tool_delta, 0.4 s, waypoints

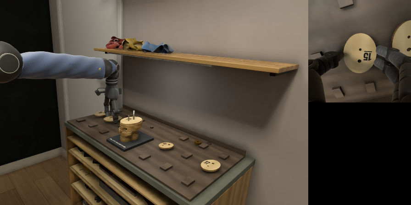R -203 407 1094, 1 100 2, -44 -1 90, 66, tips 0 -45 176, 15 44 178, -15 44 178. Base. Camera 441, 1 28 96, 100 -4 0

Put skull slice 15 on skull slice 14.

R502499489500500500484t500515498i500489499m500489499 B500500500
